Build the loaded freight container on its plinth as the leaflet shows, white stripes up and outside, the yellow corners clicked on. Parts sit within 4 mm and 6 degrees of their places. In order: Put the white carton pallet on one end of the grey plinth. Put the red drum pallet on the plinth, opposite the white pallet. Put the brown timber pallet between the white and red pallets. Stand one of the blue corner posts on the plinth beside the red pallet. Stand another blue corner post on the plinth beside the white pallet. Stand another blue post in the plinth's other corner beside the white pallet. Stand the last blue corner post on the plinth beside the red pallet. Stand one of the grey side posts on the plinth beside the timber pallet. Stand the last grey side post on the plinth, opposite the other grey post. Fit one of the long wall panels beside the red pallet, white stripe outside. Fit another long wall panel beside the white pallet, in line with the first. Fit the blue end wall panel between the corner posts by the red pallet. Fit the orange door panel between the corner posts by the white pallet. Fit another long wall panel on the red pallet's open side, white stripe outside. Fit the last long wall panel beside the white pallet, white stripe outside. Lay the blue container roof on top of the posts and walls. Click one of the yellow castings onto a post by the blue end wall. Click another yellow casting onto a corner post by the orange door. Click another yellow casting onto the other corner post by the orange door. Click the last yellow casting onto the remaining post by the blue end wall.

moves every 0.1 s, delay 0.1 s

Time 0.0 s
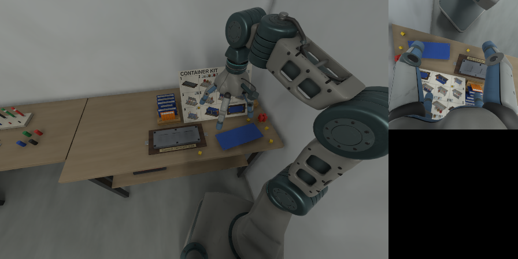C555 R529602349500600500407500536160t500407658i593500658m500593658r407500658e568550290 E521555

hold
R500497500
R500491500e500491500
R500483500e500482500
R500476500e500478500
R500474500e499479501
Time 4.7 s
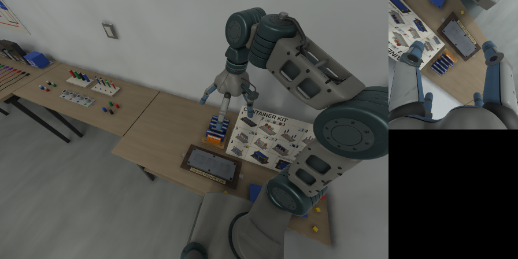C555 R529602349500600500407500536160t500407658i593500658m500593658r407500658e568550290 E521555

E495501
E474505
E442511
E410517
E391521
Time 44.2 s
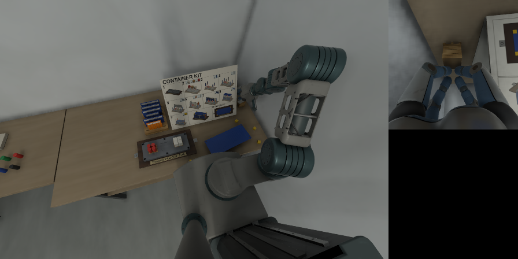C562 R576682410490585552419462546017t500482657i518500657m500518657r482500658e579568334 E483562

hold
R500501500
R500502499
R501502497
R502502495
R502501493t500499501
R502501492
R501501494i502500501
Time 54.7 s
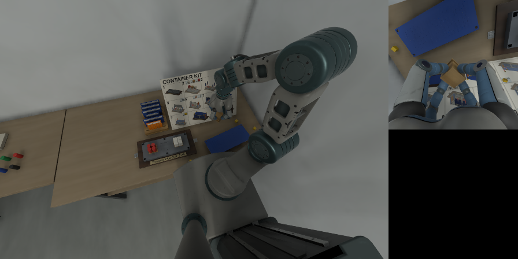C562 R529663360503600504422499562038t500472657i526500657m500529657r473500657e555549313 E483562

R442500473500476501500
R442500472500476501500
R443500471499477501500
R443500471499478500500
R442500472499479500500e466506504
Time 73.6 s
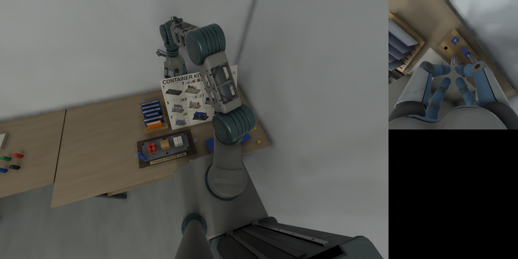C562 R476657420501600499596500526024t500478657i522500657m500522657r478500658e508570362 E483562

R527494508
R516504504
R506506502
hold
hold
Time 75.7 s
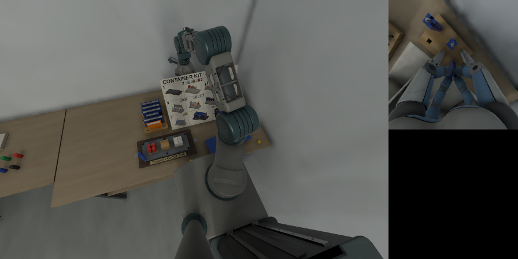C562 R486671424500600501597500526015t500484658i517500657m500518657r483500658e514574365 E483562

Rt500501500i495500500m500501500r501500500
Rt500504497i494500497m500494497r507500496
Rt500509495i488500493m500487493r514500492
Rt500512493i483500489m500481490r520500489
Rm500483491
Rr518500490
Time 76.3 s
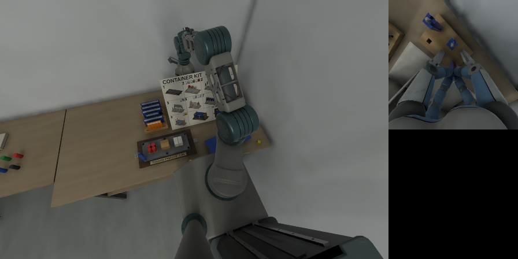C562 R486671424500600501597500526011t500486657i515500657m500516657r485500657e514574365 E483562

hold
hold
R500488500t500517490i475500484m500475484r527500483
R499475500500499501500t500522487i468500477m500468478r534500476
R498461499501496502500t500522486i467500476m500467477r534500475
R498453498501493503500e512485487
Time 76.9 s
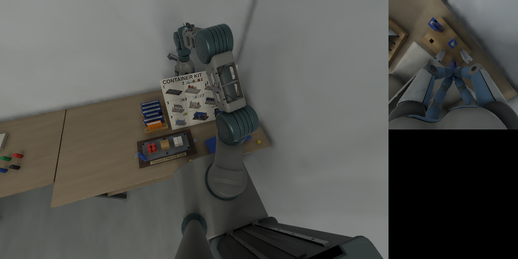C562 R486664424499600501596501527009t500487656i514500656m500515656r486500657e515571364 E483562

R497449497501491504500
R496448496502489505500
R496448492504488506500
R498449486505487506500
R501448477507485505500
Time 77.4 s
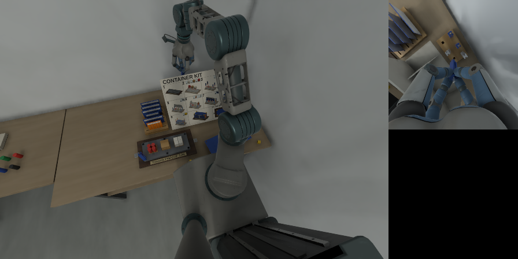C562 R484637421490599506589506545009t500487656i514500656m500515656r486500657e522562355 E483562

R502447470509482504500
R503447464511480503500
R505450461512480501500
R505459458512481498500
R505470456511482497500
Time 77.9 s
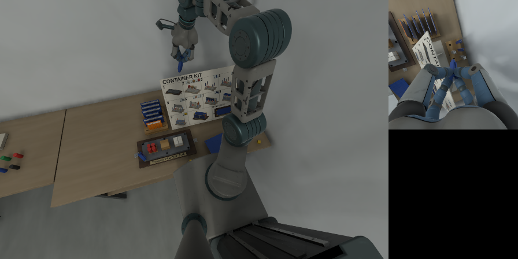C562 R485610404481596521569498573009t500487656i514500656m500515656r486500657e534549332 E483562

R504486454510483495500e529495457
R505502453509484494500
R506521453508482493500
R504536455506480491500
R504545460502480490500
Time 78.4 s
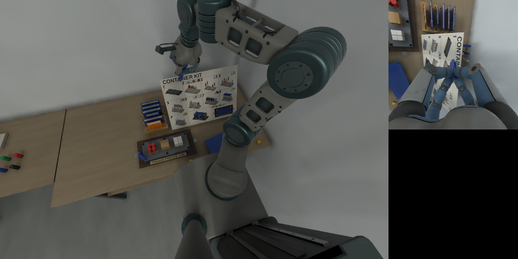C562 R488610380481593532540478589009t500487656i514500656m500515656r486500657e550547310 E483562

R504550463498480491500
R503552465493481493500
R503551465488481495500
R504550465483482497500
R505549463481483499500
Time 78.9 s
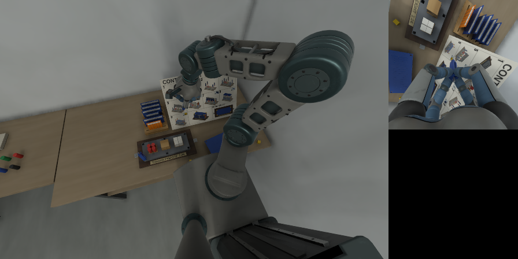C562 R490637360485597517503484599009t500487656i514500656m500515656r486500657e554548308 E483562

R506546460479484501500e482497523
R507541457479485502500e485501527
R510531456482488503500e491505519
R509522459486491503500e496506510
R506518472491494502500e495506508
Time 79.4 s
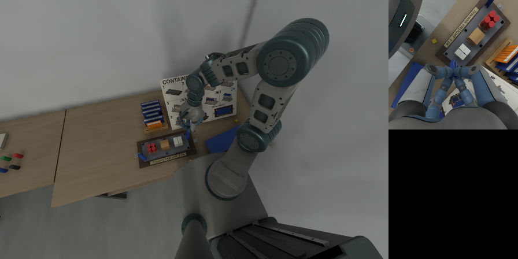C562 R494659336484597480476516596009t500487656i514500656m500515656r486500657e546548318 E483562

R503517487495497502500e494507509
R501511496
hold
hold
hold
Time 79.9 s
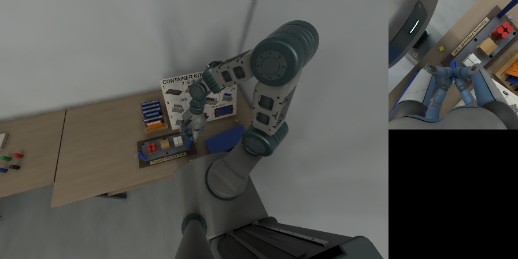C562 R495665331483595473472522593009t500487656i514500656m500515656r486500657e544550320 E483562

R500503501501500499500
R500506501502499498500
R500507500
R501505501
R502503503
R502501505
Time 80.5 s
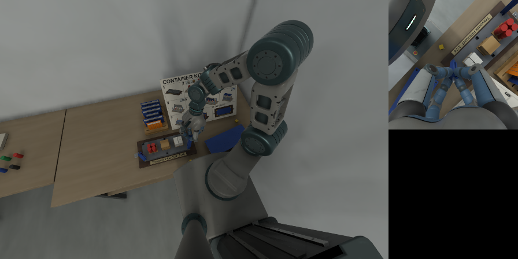C562 R495667331485595474472521594009t500487656i514500656m500515656r486500657e543550321 E483562

R502500504501501499500t500521487r534500474
R501500502502501498500
R498500496506500496500
R495501490511500494500e498499483
R492501485514500492500e497499479
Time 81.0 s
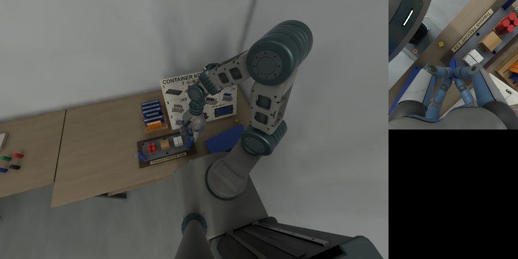C562 R496668332488597478473518594009t500487656i514500656m500515656r486500657e542550320 E483562

R491502483515500492500e492500482
R491505486513500493500e488501488
R493507489510500495500
R496507493
R499505497502499499500
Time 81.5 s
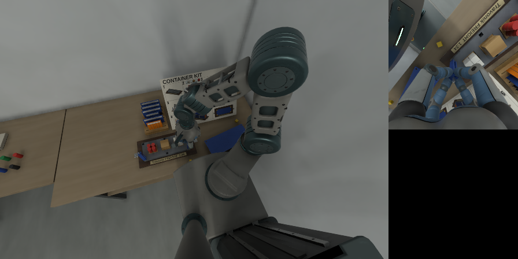C562 R492669325500600502474499597009t500487656i514500656m500515656r486500657e537550313 E483562

hold
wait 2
R500501501t500511494i482500490m500482490r519500489
Rt500500501i500500501m500501500r499500500
Rt500498500i502500500m500502500r498500500
R500501500t500496500i504500500m500504500r496500500
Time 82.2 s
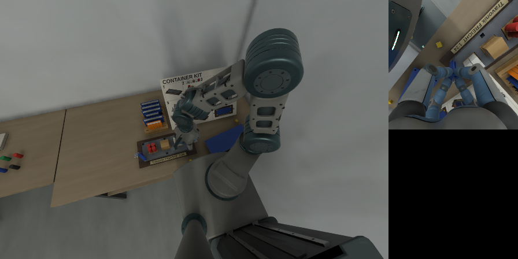C562 R492670325501600502473498596011t500486657i515500657m500515657r485500657e537550313 E483562

Rt500496499i504500499m500503499
Rm500503500
Rt500498500m500501500r497500500
Rt500498501i502500501m500501501
Rt500498501m500501501
Rm500501501
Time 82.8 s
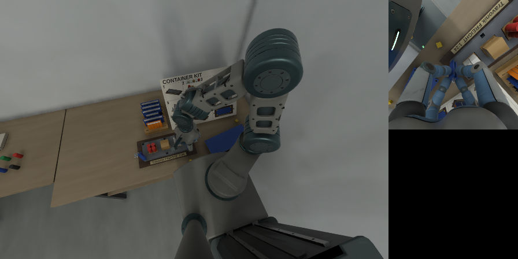C562 R492670325501600502473498596021t500480657i520500657m500520657r480500657e537550313 E483562

R500494500i501500500m500501500r499500500
R500483500t500499500m500501500
R499474504
R496472511
R492474524499501500500
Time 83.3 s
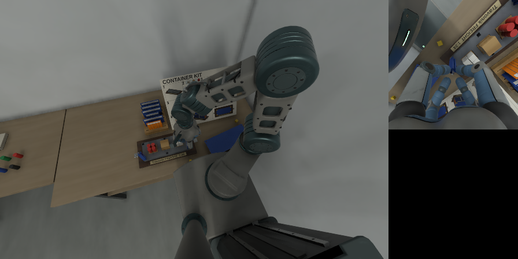C562 R491662326500600502473498596024t500479657i521500657m500521657r479500657e542549312 E483562

R487475540
R485475551500500500500
R484475554501500501500
R484473554502500501500
R484471553
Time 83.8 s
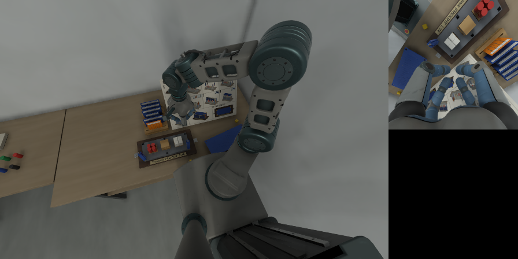C562 R484648349499600502474498597024t500478657i521500657m500522657r479500657e541549317 E483562

R484470552502500500500
R484468551503500501500
R484467551
R484468551503500500500
R484474551503501500500
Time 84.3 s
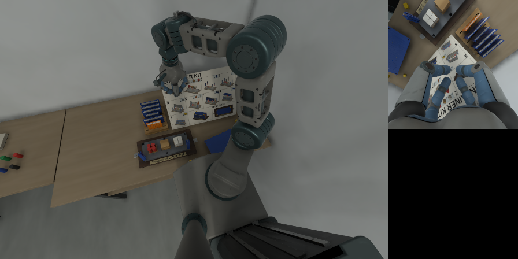C562 R476631377498600505474495596024t500478657i521500657m500522657r478500657e532551327 E483562

R484480549504501500500
R484490548504500501500
R482500547504500501500e473518528
R483513546504500501500
R483525545505500501500
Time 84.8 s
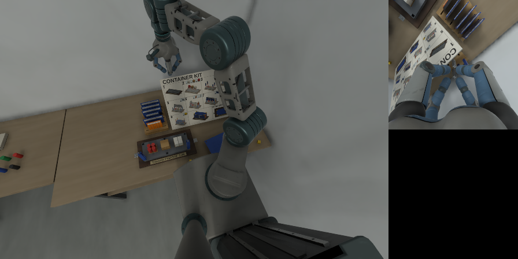C562 R468625403497600509474490596024t500478657i521500657m500522657r478500657e518557341 E483562

R485534541506500501500
R487541534506500501500
R491546527505501502500
R493550521504500502500
R495545515504500501500
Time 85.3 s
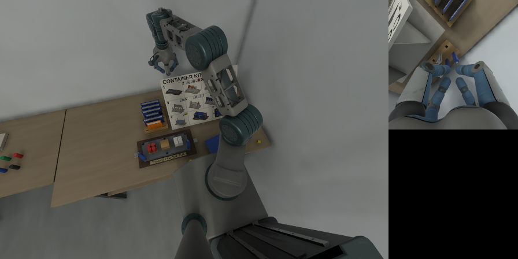C562 R461647423495598517475482595024t500478657i521500657m500522657r478500657e508571356 E483562

R496533509
R498520504
R499509501
hold
hold
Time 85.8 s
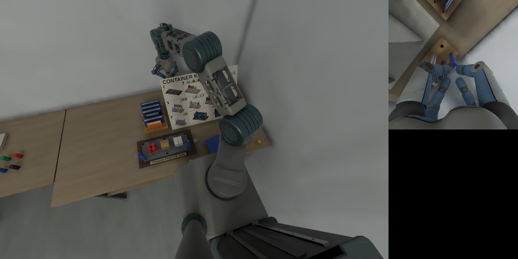C562 R460657426495598519475480595024t500478657i521500657m500522657r478500657e506574358 E483562

hold
hold
R498511502
R496521504501499501500e497512506
R496526505e497515507
R498525505e496513507
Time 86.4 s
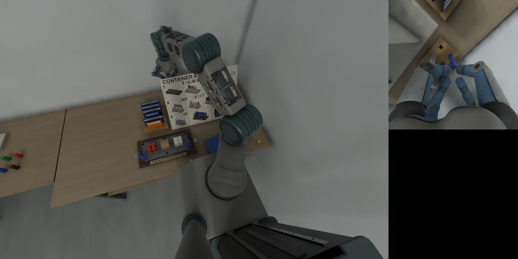C562 R459662427494598520475479594024t500478657i521500657m500522657r478500657e505577359 E483562

R499522505e496512507
R498519504e497511505
R500511502
hold
hold
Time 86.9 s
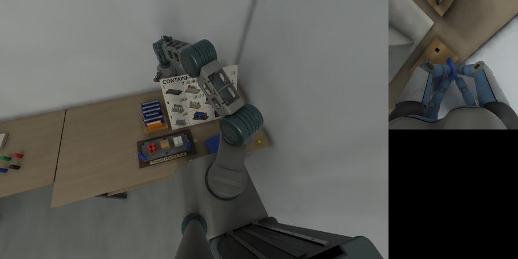C562 R459672429494598520474479594024t500478657i521500657m500522657r479500657e503583362 E483562

R500500500
Rt500505500i496500500m500495500r505500500
hold
Rt500505500i496500500m500495500
Rt500505500i496500500m500495500r505500500
Rt500501500i496500500m500495500r505500500
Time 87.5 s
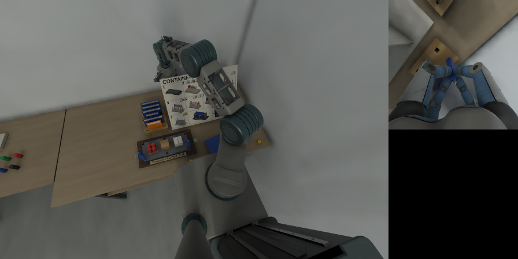C562 R459672429494598520474479594016t500483657i518500657m500518657r483500657e503583362 E483562

Rt500499500i495500500m500500499r501500500
Rt500504498i496500498m500494497r504500498
Rt500510496i490500494m500488494r511500494
Rt500513493i484500490m500481490r518500489
Rt500512494i483500490m500481490r518500490
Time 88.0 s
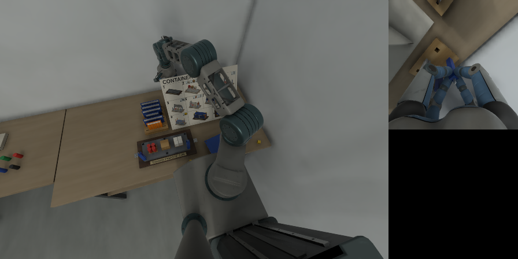C562 R459672429494598520474479594012t500485657i515500657m500516658r485500658e503583362 E483562

hold
hold
R500487500t500518490i475500484m500473483r526500484
R499474499t500523486i468500477m500466476r533500477
R497465494500500499500r533500476
R493460488500498498500i468500477m500466476
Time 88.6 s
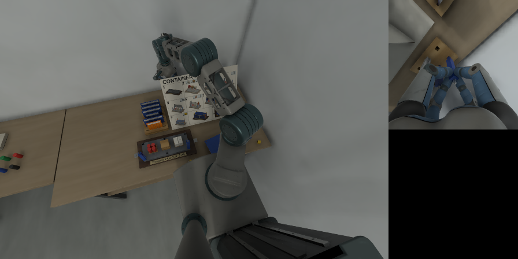C562 R459667429494598520474479594010t500486657i514500656m500514657r486500657e504580361 E483562

R488454481499491498500
R486449475498483498500
R486448469496473497500
R485452464496465496500
R485460458495461496500e504487486
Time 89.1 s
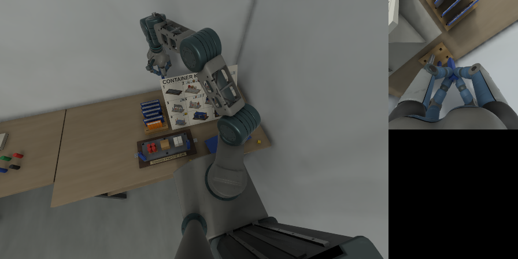C562 R453642418493598516452482586009t500486657i514500656m500514657r486500657e504569353 E483562

R487469453495459496500e504489487
R491480452495459495500e503491487
R493488452495459495500e502493489
R498496452495459494500
R505501452495459494500
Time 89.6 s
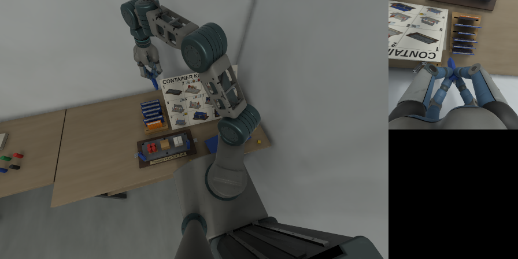C562 R447628394494600503406493532009t500486657i514500656m500514657r486500657e507563345 E483562

R511505453495458493500
R516509455495458492500
R519512458495459492500
R522514460495459493500
R524515461495459493500
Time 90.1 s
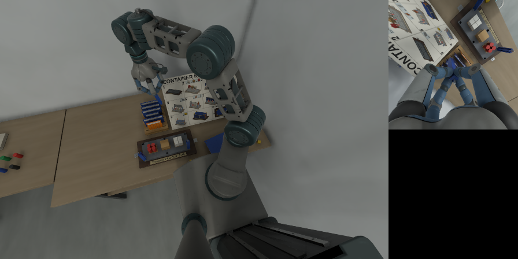C562 R453631369507600495410505457009t500486657i514500656m500514657r486500657e510560336 E483562

R526516461496459493500
R528519461496459494500
R530523461496459495500
R533529464496460496500
R533535469496462497500
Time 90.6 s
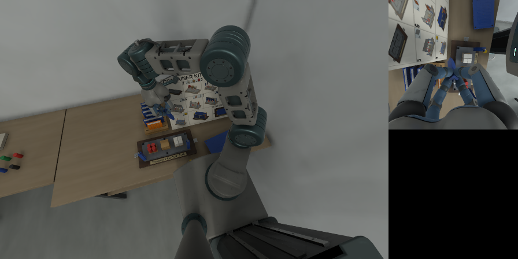C562 R468641349521598499465507406009t500486657i514500656m500514657r486500657e518554324 E483562

R529541481497467498500e510501488
R523543493497473499500e503505494
R515536499498482500500
R506526501499490501500
R502514500500495500500
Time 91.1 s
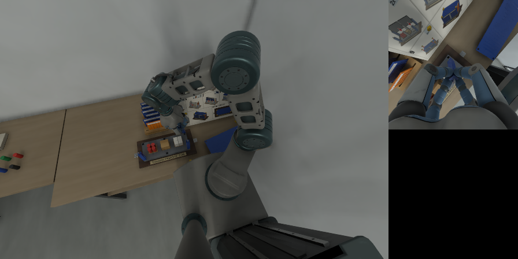C562 R482662340522597507520502402009t500486657i514500656m500514657r486500657e522555319 E483562

hold
hold
hold
hold
R500503500503500502500
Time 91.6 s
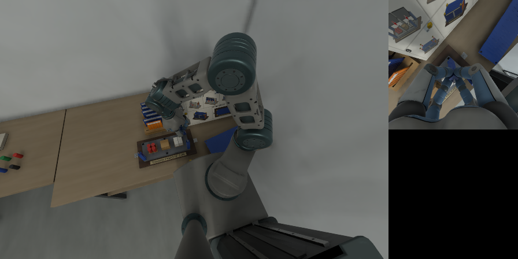C562 R482665340522597508524502403009t500486657i514500656m500514657r486500657e520555319 E483562

R500506500506499503500
R501506499505499502500
R500504499502500501500
R499503498
R498501496
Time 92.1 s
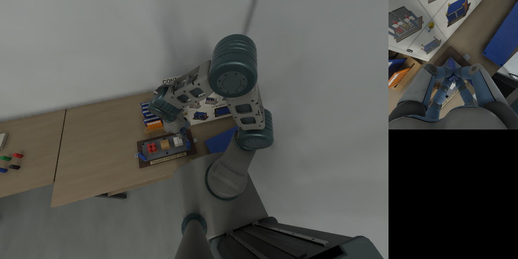C562 R482668340519597513525508403009t500486657i514500656m500514657r486500657e520555317 E483562

R497501495499500500500
R498501497498500501500
R502500503494500504500
R506500510489500507500i468499477r533499476
R509502515486500508500
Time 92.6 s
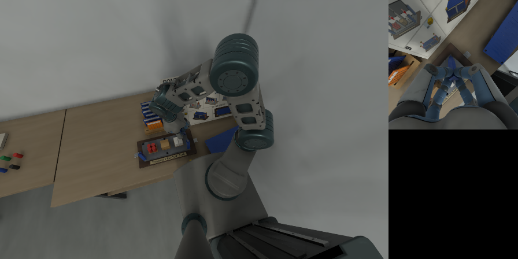C562 R482668340514599505525502403009t500486657i514500656m500514657r486500657e523555320 E483562

R510504517485500508500
R509506515487500507500
R507507511490500506500
R504507506
R501505502498500501500
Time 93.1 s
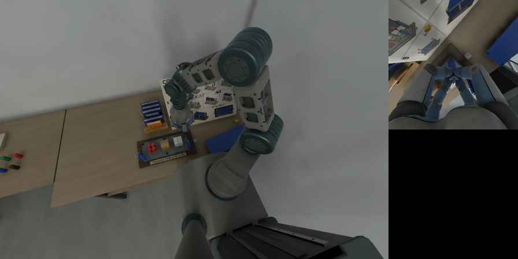C562 R486670346504599487526486404009t500486657i514500656m500514657r486500657e528556327 E483562

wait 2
Rt500517490i475499484m500473483r526499483
R500501500t500506497i491500495m500490495r509500495
Rt500499500i501500500m500501500r499500500
Rt500497500i503500500m500503500r497500500
R500501500t500495500i504500500m500505500r496500500
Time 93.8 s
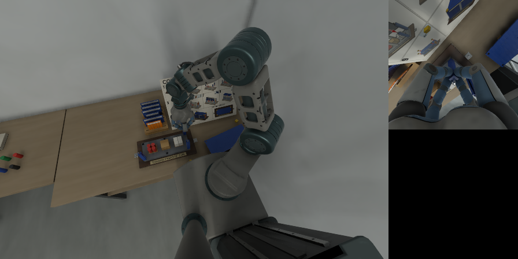C562 R486671346503599486526485404014t500484657i516500657m500517658r484500657e528557328 E483562

hold
Rt500498500
Rt500499500i502500500m500502500r498500500
Rt500499500r498500500
Ri502500501
R500498500t500499501
R500488502r499500501
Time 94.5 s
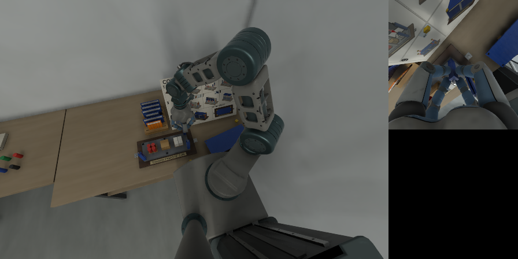C562 R486671346503599486526485404022t500480657i521500657m500521657r480500657e528557328 E483562

R499476505500501500500t500499500
R498468513501505500500r499500500
R496464522501509500500
R493460535501515501500
R492458544502520501500
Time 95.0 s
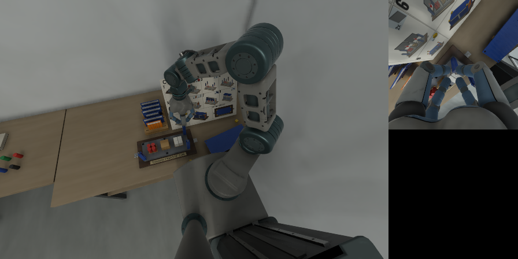C562 R484656354501599487516487402024t500478657i521500658m500521657r479500657e534553327 E483562

R491457548503524500500
R491457549503527500500
R491457549504529500500
R491459548504530500500
R491464547504529500500e489507519
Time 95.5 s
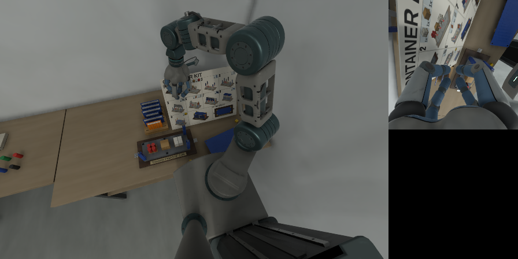C562 R480635377496600493475492404024t500478657i521500658m500521657r478500657e533553333 E483562

R491473548505528500500
R491488550505527500500
R490503551505527500500
R490518550504526501500
R492529546505525501500
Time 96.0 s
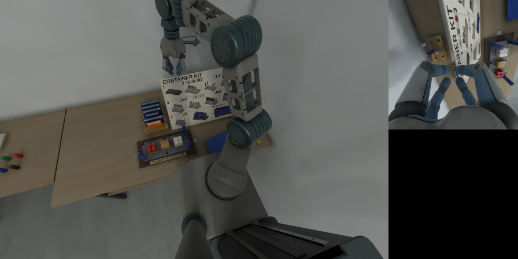C562 R475625405494600504427499431024t500478657i521500658m500521657r478500657e522560347 E483562

R494537542505523501500
R495542538504522501500
R496546534504520501500
R498547530503517501500
R498539521503512501500
